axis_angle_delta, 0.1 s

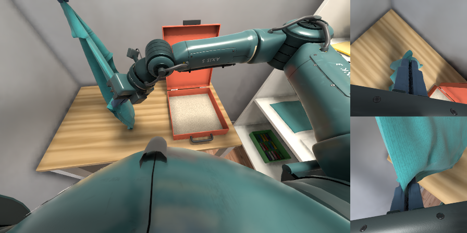R 385 141 261, 11 73 -68, 60 -59 -54, 3. L 583 234 481, 45 26 -85, 52 -85 2, 3. Base. Camera 103 -10 533, 60 -8 -80, -13 -99 0

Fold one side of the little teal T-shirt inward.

right position: -1.5 0.8 3.2; rotation: 0.25 0.82 -0.51 4.7; gripper: 0.5
left position: 0.4 1.5 0.9; rotation: 0.80 0.38 -0.46 5.4; gripper: 0.0
base: 0.0 0.0 0.0
